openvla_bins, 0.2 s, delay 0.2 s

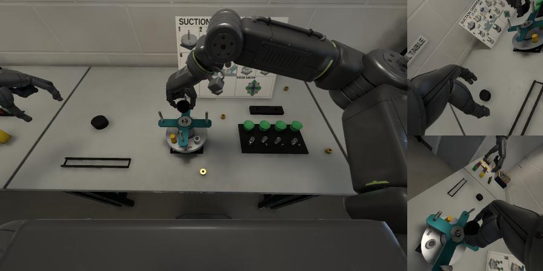R -60 -85 421, 0 53 85, -100 -8 5, 21, tips 13 16 105, 12 60 105, 6 38 53, -8 35 47, -18 34 43. L -398 -71 368, 0 54 84, -42 76 -49, 64, tips 12 -1 105, 20 -78 105, 5 -78 105, -9 -34 56, -18 -33 50. Base. Head 0 57. Camera 493, 0 -54 -84

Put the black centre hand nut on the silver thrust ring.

128 129 129 128 128 128 16 128 128 128 128 128 128 128 128 128 128 128 128 128 128 128 128 128 128 128 128 128 204 128 128 128 128 128 128 128 128 128 128 128 128 128 128 128 128 128 128 128 128
